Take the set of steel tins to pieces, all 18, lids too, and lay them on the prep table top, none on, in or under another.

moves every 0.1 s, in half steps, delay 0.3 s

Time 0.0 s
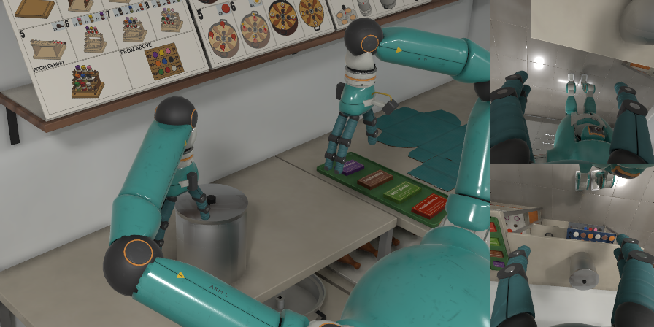C528 R559675599500600500439500421126t500425646i512574647m488574647e629642610 L475701565500600500561500579126t500575645i512426647m488426647e463674499

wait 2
L501500497 B501500500
L501500495 B502499499
L502500492 B503498498
L503500489 B504498498
L504500486500498500500 B505498498
L504500484 B506498498
L506500483 B507497497
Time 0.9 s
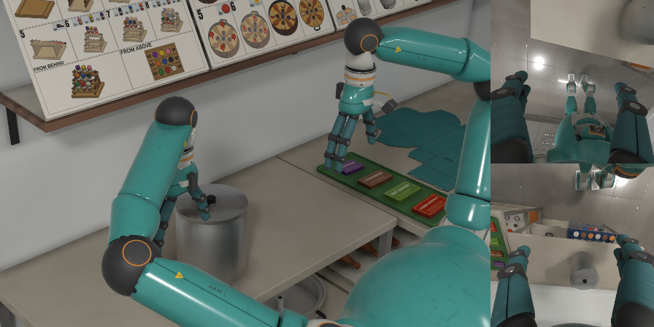C528 R559675600500600500439500421126t500425646i512574647m488574647e628642612 L475701565500600500561500579126t500575645i512426647m488426647e462674499

L505500481 B508497496
L507500480500498500500 B509496496
L506500475 B509496496
L507500473 B510496496
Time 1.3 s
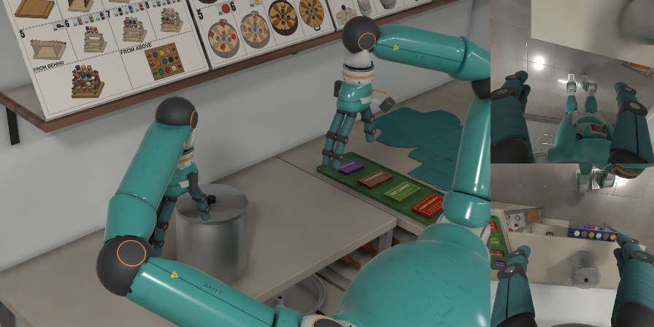C528 R558675603500600500438500422126t500425646i512574647m488574647e628642614 L475701565500600500561500579126t500575645i512426647m488426647e459674499

L509500472499498498500 B511495495
L508500470 B512495495
L509500469500498500500 B512495494
L510500466 B513495494
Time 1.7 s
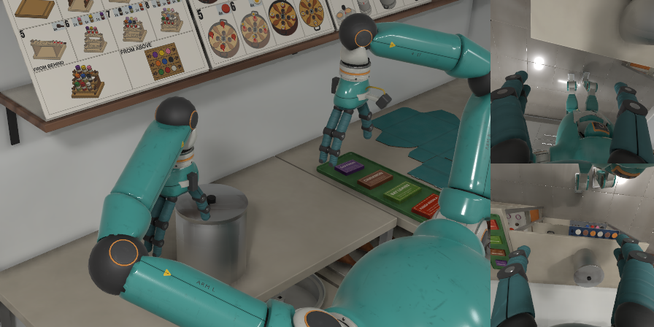C528 R557675607500600500437500422126t500425646i512574647m488574647e627642618 L475701565500600501561500579126t500575645i512426647m488426647e456674500

L511500463500498500500 B513494494
L509500464497496499500 B514494494
L511500463 B515494494
L511500463500498500500 B515494493
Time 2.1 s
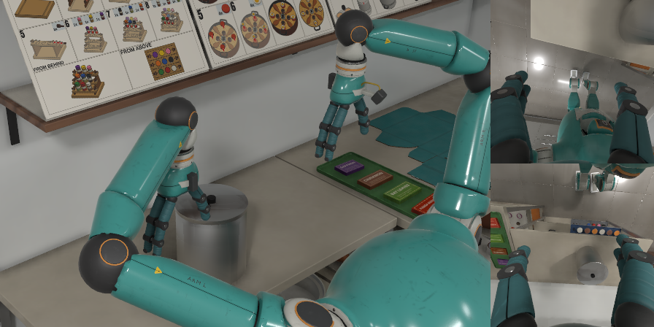C528 R556675613499600500436500424126t500425646i512574647m488574647e626642622 L475701565500600501562499579126t500575645i512426647m488426647e452674501

L510500462500498500500 B515493493
L513500460500496500500 B515493493
L513500460 B515493493
L511500459499498498500 B515494493
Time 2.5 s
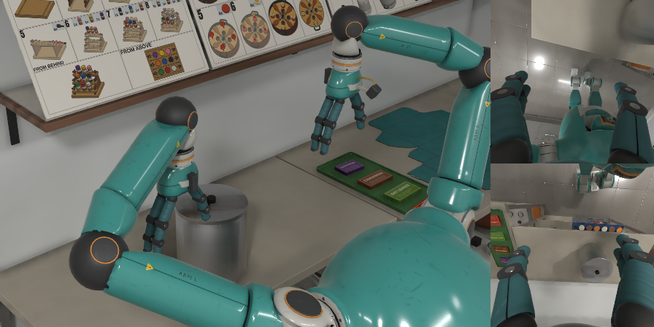C528 R554675620500600500434500425126t500425646i512574647m488574647e625642628 L475701565500600500561500579126t500575645i512426647m488426647e448674503

L511500459499498498500e504494460 B516494493
L511500459500496500500 B516493493
L511500459 B516493493
L513500462 B516493493
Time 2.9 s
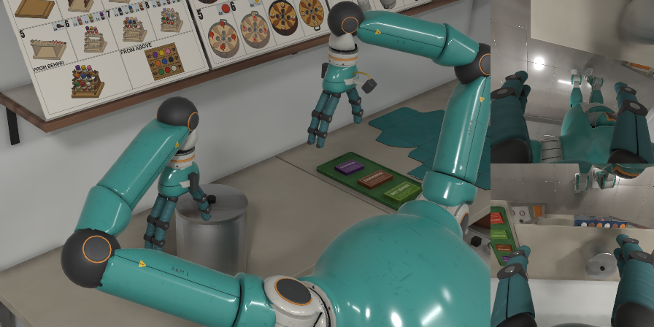C528 R554675627499600500432500426126t500425646i512574647m488574647e624642633 L475701565500600500561500579126t500575645i512426647m488426647e445674504

L512500461499498498500 B515493493
L512500461499496498500 B515494494
L512500461 B515494494
L510498462500498500500 B515494494
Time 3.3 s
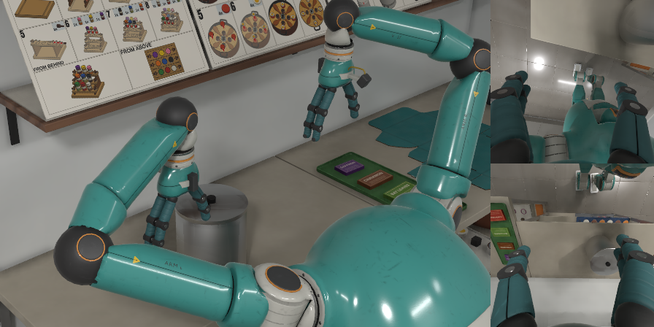C528 R552675635500600500431500428126t500425646i512574647m488574647e623642639 L475701565500600501562500579126t500575645i512426647m488426647e442674506

L509500464 B514494493
L510500466498498501500 B513494494
L512500465498496501500 B513494494
L510500466 B512495495
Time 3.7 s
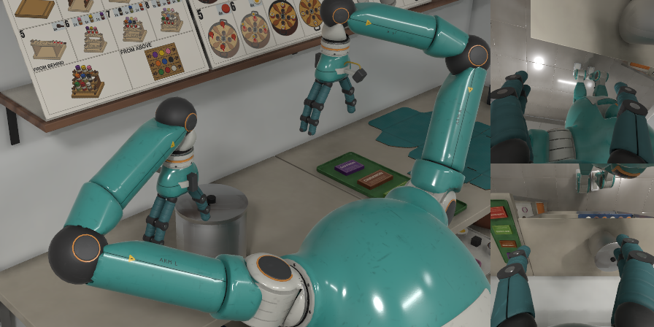C528 R551675642500600500430500429126t500425646i512574647m488574647e622642645 L475701565500600501561499579126t500575645i512426647m488426647e440674507

L508500470499498498500 B512495495
L508500470 B511495495
L508500474500498500500 B510496495
L507500477 B509496496
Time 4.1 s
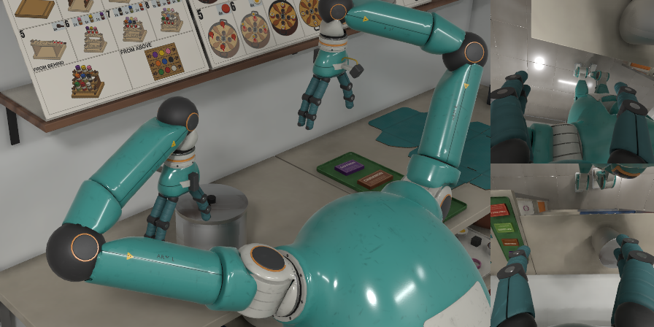C528 R551675648500600500428500430126t500425646i512574647m488574647e621642649 L475701565499600500561500579126t500575645i512426647m488426647e439675508

L505500476500498500500 B509496496
L505500481 B508497496
L506500483 B507497497
L504500484 B506497498
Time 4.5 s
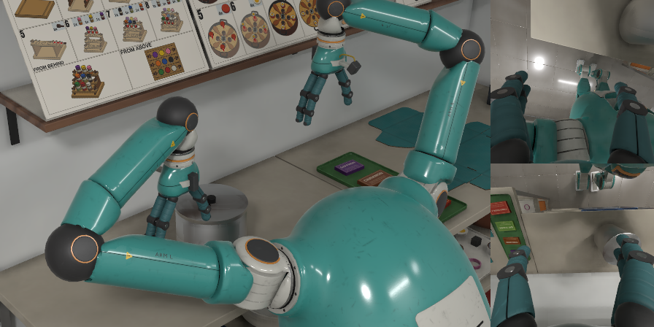C528 R550675652500600500427500431126t500425646i512574647m488574647e621642653 L475701565500600500561500579126t500575645i512426647m488426647e439675508

L504500486500498500500 B505498498
L504500491 B504499498
L502500492 B503499498
B502499499
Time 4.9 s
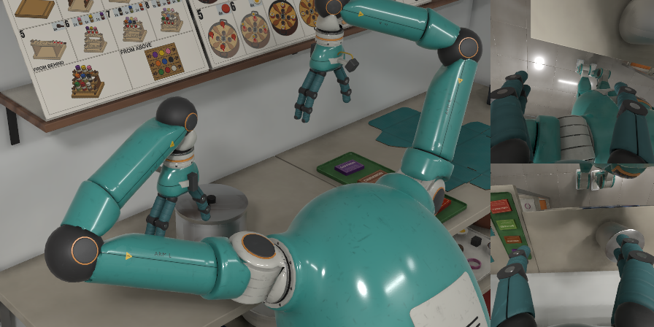C528 R550675655500600500427500432126t500425646i512574647m488574647e620642655 L475701565500600500561500579126t500575645i512426647m488426647e439676509

L501498497
hold
L501500497
hold
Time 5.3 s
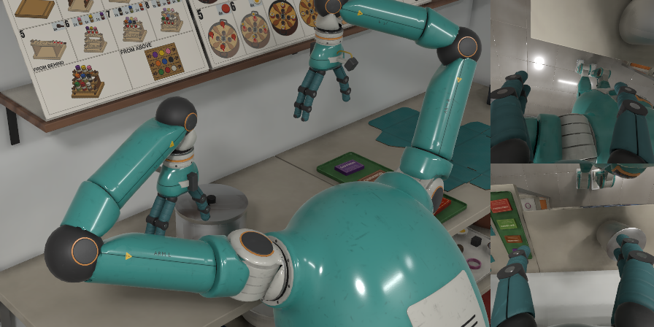C528 R550675657500600500426500432126t500425646i512574647m488574647e620642656 L475701565500600500561500579126t500575645i512426647m488426647e439676509

hold
hold
R488506495t500508500i500492500m500492500e490500506
R474512492t500512500i500488500m500488500e477502516
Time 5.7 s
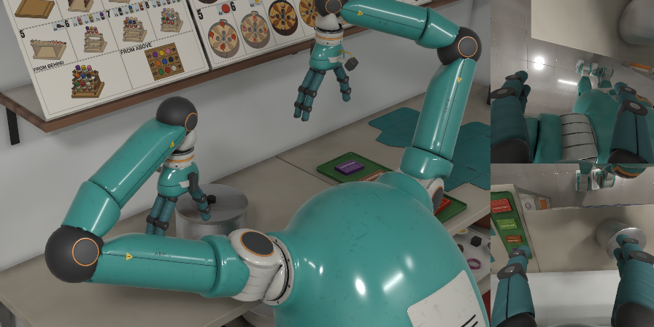C528 R550675656500600500426500432126t500425646i512574647m488574647e620642656 L475701565500600500561500579126t500575645i512426647m488426647e439676509

R457520490t500511500i500489500m500489500e462504527
R448522487t500509499i500490499m500490499e451510538
R453520488t500507500i500489500m500489500e452516540
R466516490t500506500i500489500m500489500e459520536
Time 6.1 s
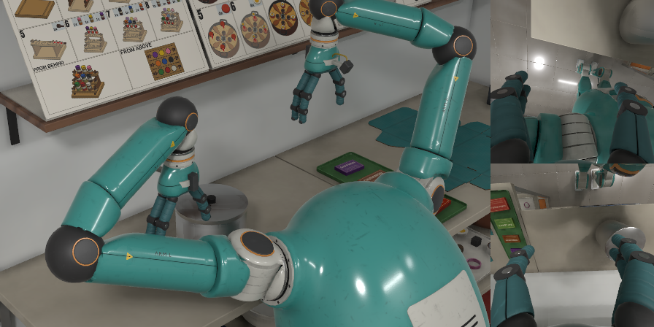C528 R545678655500600500427500432110t500436646i512563647m488563647e615642659 L475701565500600500561500579126t500575645i512426647m488426647e439676509

R472514491t500506500i500488500m500488500e460524538
R474512492500500500500t500507500i500489500m500489500e453532546
R478510494t500507500i500489500m500489500e449544556
R487504498498500501500t500508500i500488500m500488500e466538541
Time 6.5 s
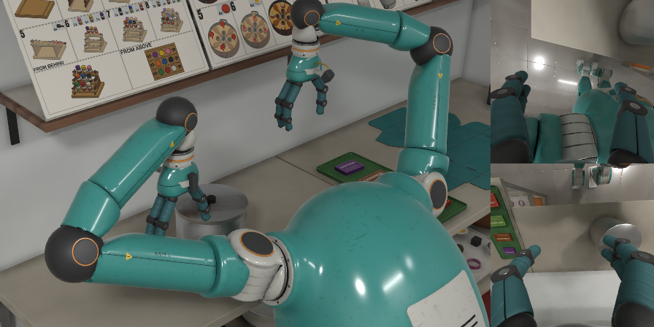C528 R536682653500600500427500432090t500443646i512551647m488551647e605646667 L475701565500600500561500579126t500575645i512426647m488426647e439676509

Rt500508500i500488500m500488500
Rt500509500i500495500m500495500
Rt500509500i500495500m500495500
Rt500509500
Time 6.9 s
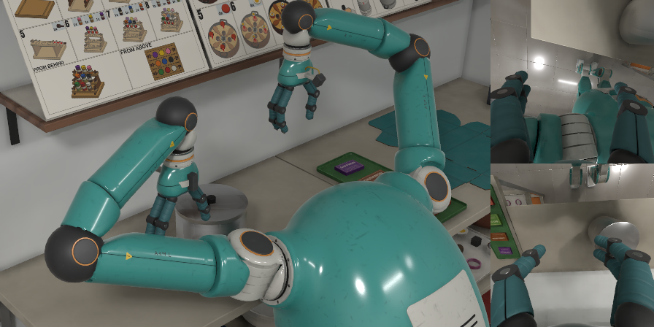C528 R533683652500600500426500432068t500452646i512537647m488537647e598653675 L475701565500600500561500579126t500575645i512426647m488426647e439676509

Rt500501500
Rt500511498i500489498m500489498
Rt500504500i500499500m500499500
Rt500505500
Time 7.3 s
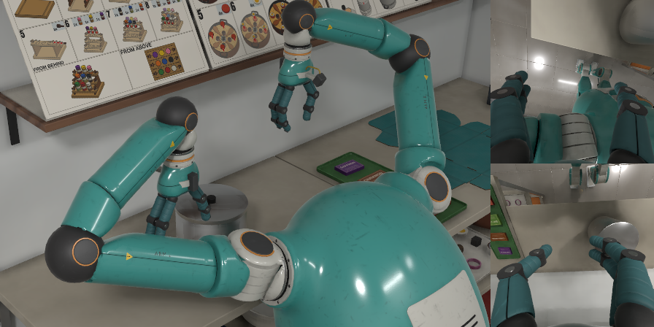C528 R533683652500600500426500432055t500461646i512533647m488533647e598653675 L475701565500600500561500579126t500575645i512426647m488426647e439676509

hold
R501500502501500502500
R505500504503502501500
R508498505503502501500
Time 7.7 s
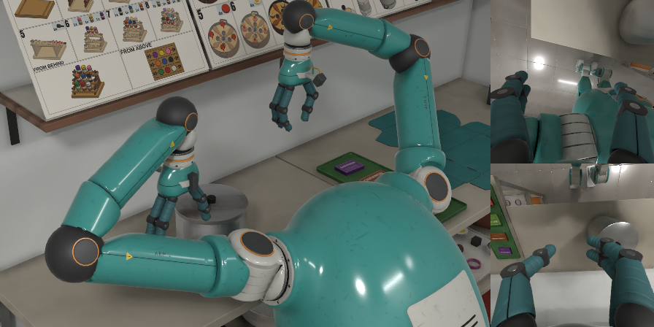C528 R533683652500600500426500432048t500466646i512531647m488531647e598653675 L475701565500600500561500579126t500575645i512426647m488426647e439676509

R509496507504502502500e516494495
R510496508505504504500
R511496510505504504500e524492490
R514498512505504504500
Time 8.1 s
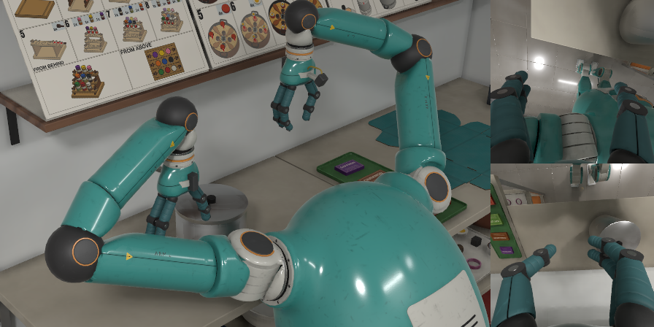C528 R534682653498600502426500433048t500467646i512532647m488532647e600652675 L475701565500600500561500579126t500575645i512426647m488426647e439676509

R517496513505506504500e531494489
R518494515503506505500e534492487
R521494516504506507500e535494489
R522496517504506507500e539498491
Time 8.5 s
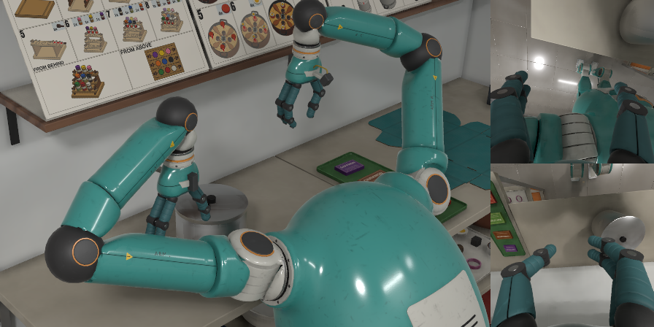C528 R537682656495600506423500436048t500467646i512532647m488532647e606651673 L475701565500600500561500579126t500575645i512426647m488426647e439676509

R523496519504506507500e541500490
R526498520504506507500e543504491
R527498519503506510500e546506491
R527500519502506511500e547510493
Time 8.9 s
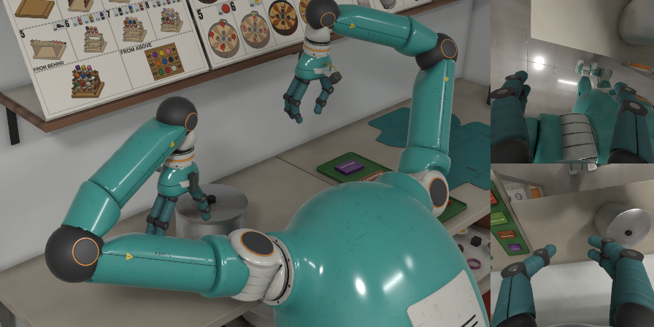C528 R542681659490599509420498440048t500467646i512532647m488532647e615651671 L475701565500600500561500579126t500575645i512426647m488426647e439676509

R528502520499506510500e547514493
R527506519499504510500e545518494
R526506517497504511500e545522497
R524508516495502512500e544526500
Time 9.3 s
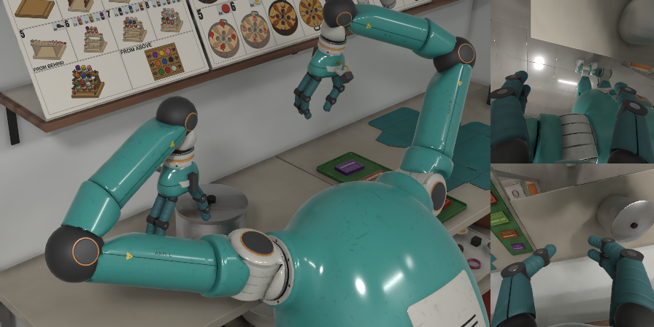C528 R548681664483598510418492443048t500467646i512532647m488532647e625653669 L475701565500600500561500579126t500575645i512426647m488426647e439676509

R521512516495500512500e541528503
R519516512495498512500e538532505
R514518508494496513500e535536507
R510520506492494514500e530538512
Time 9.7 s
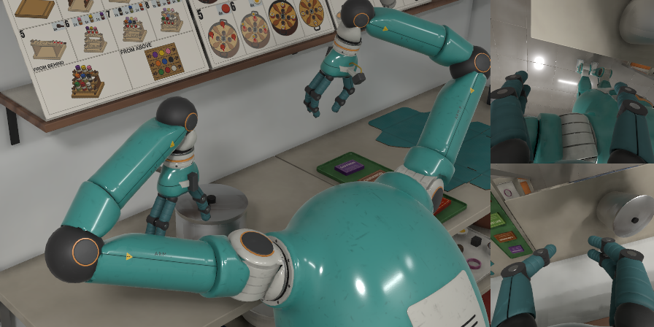C528 R553683667475596508418483445048t500467646i512532647m488532647e634658669 L475701565500600500561500579126t500575645i512426647m488426647e439676509

R504522502491492512500e524538516
R499524498491490512500e516538519
R495524491490488511500e511540519
R489524486490486511500e504538523
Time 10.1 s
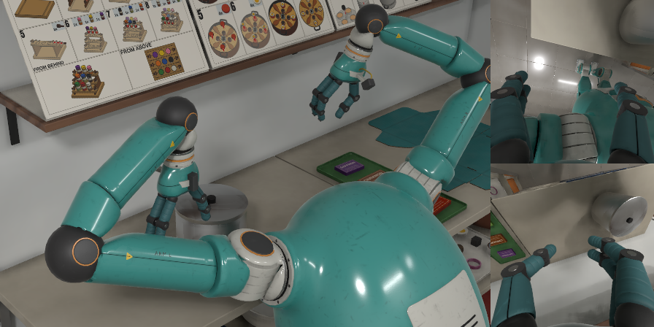C528 R555687668465594501423472443048t500467646i512532647m488532647e641667672 L475701565500600500561500579126t500575645i512426647m488426647e439676509

R487524482492484510500e499536526
R484524477492480510500e493532527
R479524473493478509500
R478522467492478507500
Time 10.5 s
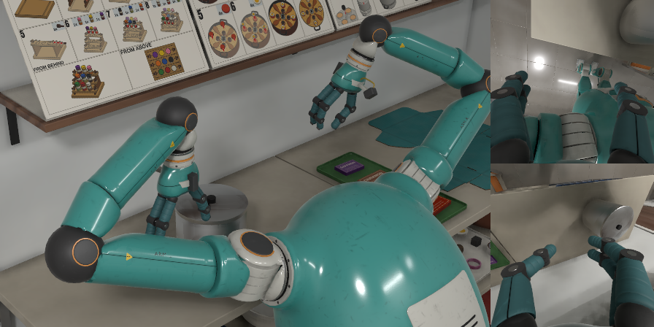C528 R553692665458590490432462437048t500467646i512532647m488532647e642675677 L475701565500600500561500579126t500575645i512426647m488426647e439676509

R479522464494478506500e474524531
R477520460496476505500e470520532
R477518458498474504500e467512527
R481518456498474501500e464506526
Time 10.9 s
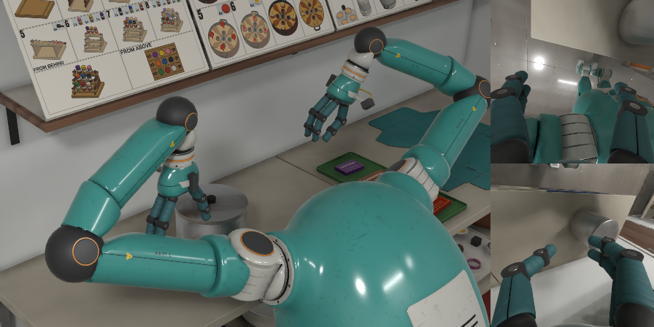C528 R548697658456587478446455429048t500467646i512532647m488532647e639681683 L475701565500600500561500579126t500575645i512426647m488426647e439675509

R482516457498474501500e463500524
R484514461500476500500e461496521
R485514467502476496500e454492520
R485512474506476494500e448488519
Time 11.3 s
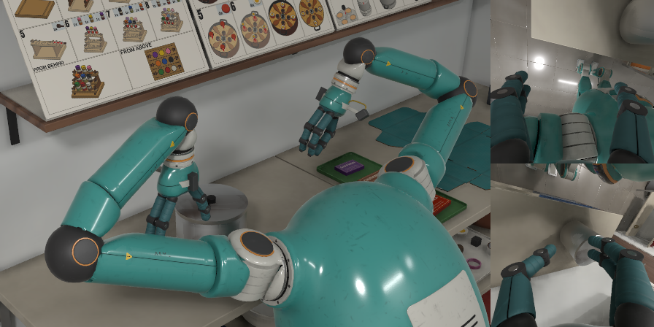C528 R544701649460586469461453421048t500467646i512532647m488532647e631683689 L475701565500600500561500579126t500575645i512426647m488426647e439675509

R483508482509476492500e445482516
R484506489513478490500e444480515
R484504496516480491500e442476511
R480502502517482490500e441474507
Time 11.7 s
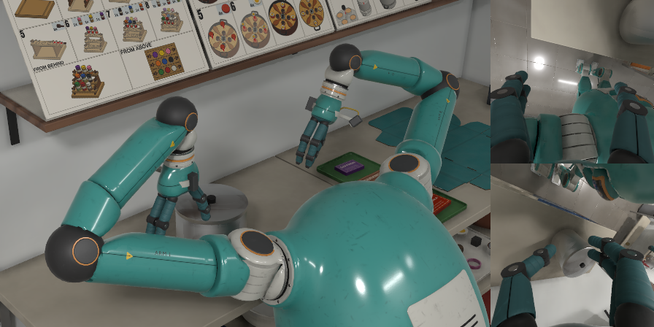C528 R540704643469589466474458413048t500467646i512532647m488532647e620680693 L475701565500600500561500579126t500575645i512426647m488426647e439676509

R480502505518484487500e441470502
R481502507520486486500e443470499
R482498508521486488500
R484496509519488489500e454470492
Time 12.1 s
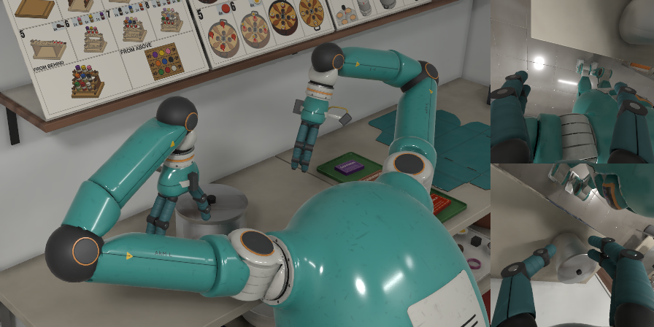C528 R537705643482595474484471406048t500467646i512532647m488532647e607675695 L475701565500600500561500579126t500575645i512426647m488426647e439676509

R484496509517490490500
R486496508517492490500e465470488
R488496507516494491500
R490496506515496494500e475478489
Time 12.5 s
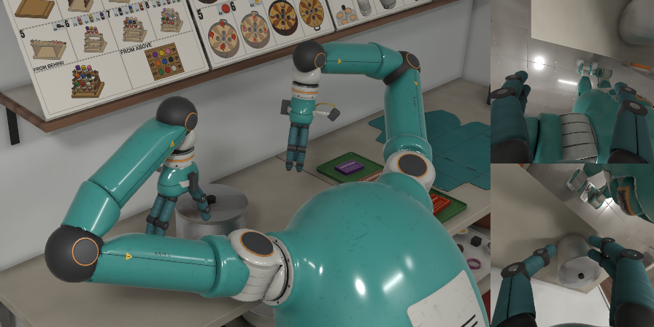C528 R533704645492599487491486401048t500467646i512532647m488532647e596668694 L475701565500600500561500579126t500575645i512426647m488426647e439676509

R492498507513496495500
R496496505509496495500
R497498502505498497500
Re500492496
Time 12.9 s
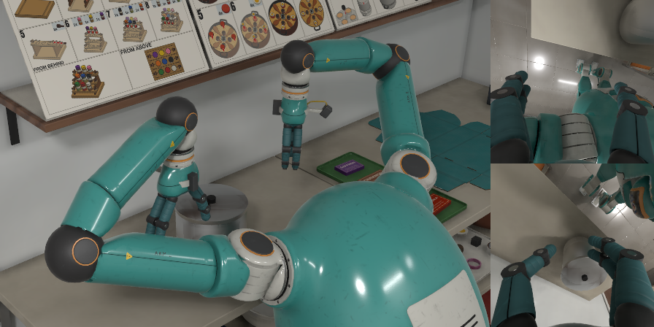C528 R531703647498600498495497400048t500467646i512532647m488532647e590664691 L475701565500600500561500579126t500575645i512426647m488426647e439676509

hold
hold
hold
R485502497
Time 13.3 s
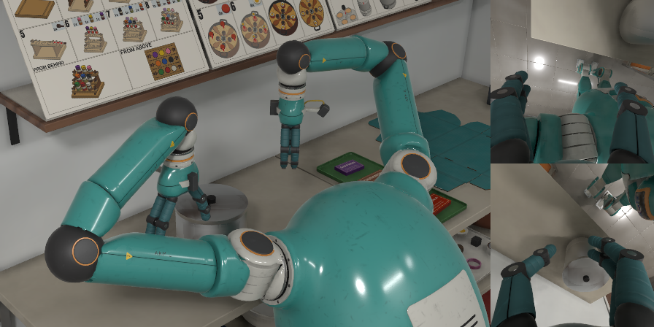C528 R531703647500600500496500400048t500467646i512532647m488532647e589662690 L475701565500600500561500579126t500575645i512426647m488426647e439676509

R469508495
R449514493
R434516490
R423518487
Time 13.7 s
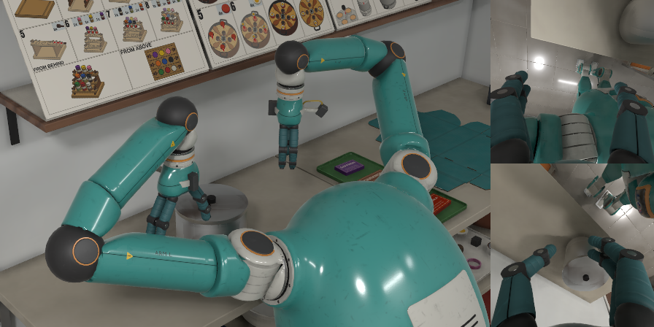C528 R528704647500600500496500400048t500467646i512532647m488532647e586662690 L475701565500600500561500579126t500575645i512426647m488426647e439676509

R417520486
R413520486
R413520486
R413522486
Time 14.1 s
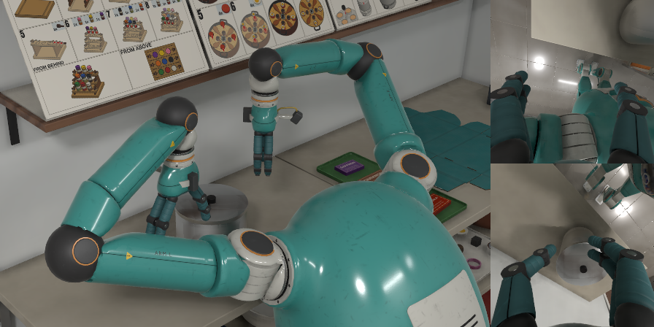C528 R511708644500600500496500400048t500467646i512532647m488532647e570663687 L475701565500600500561500579126t500575645i512426647m488426647e439676509

R416526487
R436536489
R459548494
R480546498e486516499
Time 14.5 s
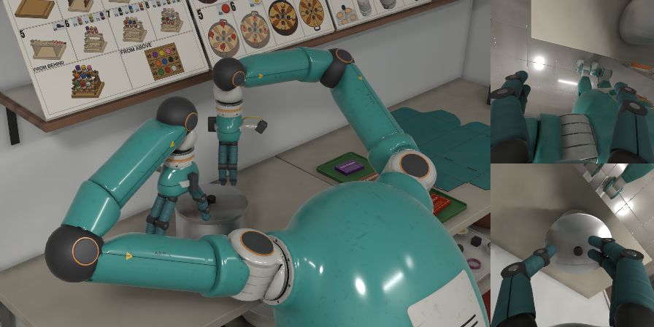C528 R492713641500600500496500400048t500467646i512532647m488532647e554666681 L475701565500600500561500579126t500575645i512426647m488426647e439676509

R493538500
R500522500
hold
hold
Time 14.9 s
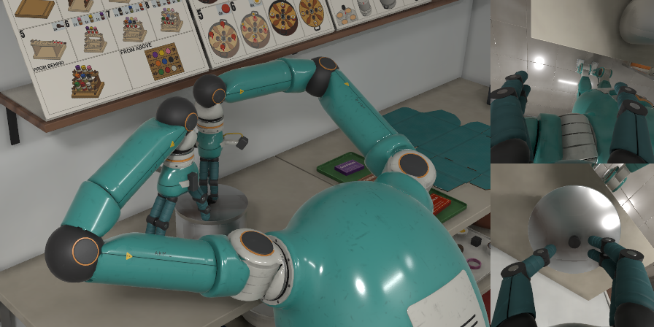C528 R487722640500600500496500400048t500467646i512532647m488532647e549669680 L475701565500600500561500579126t500575645i512426647m488426647e439676509

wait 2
R500502500
R500504500
R503504501
R503504501
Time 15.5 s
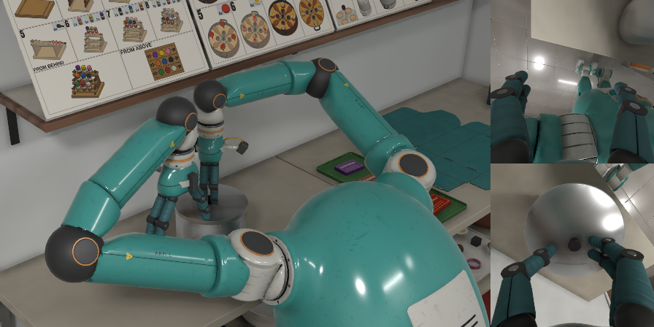C528 R487723640500600500496500400048t500467646i512532647m488532647e549670681 L475701565500600500561500579126t500575645i512426647m488426647e439676509

hold
R500504500
R502504499
R502504499
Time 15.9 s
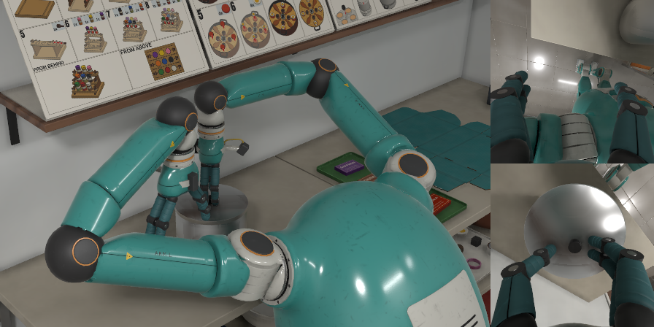C528 R487724640500600500496500400048t500467646i512532647m488532647e550670681 L475701565500600500561500579126t500575645i512426647m488426647e439676509

R500504500
R500504500
R500504500
R500500500
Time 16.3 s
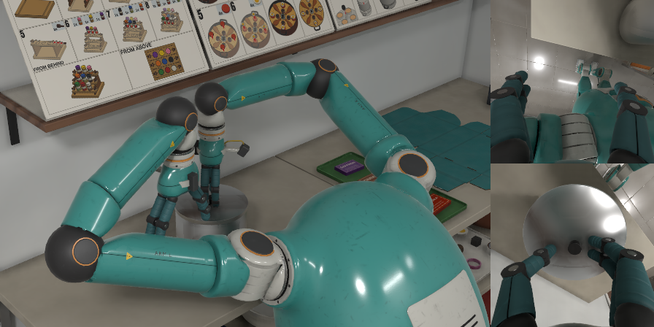C528 R487725640500600500496500400048t500467646i512532647m488532647e550671681 L475701565500600500561500579126t500575645i512426647m488426647e439676509

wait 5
Rt500505500i500495500m500495500
hold
Rt500505500i500495500m500495500
Rt500505500i500495500m500495500
Rt500505500i500495500m500495500
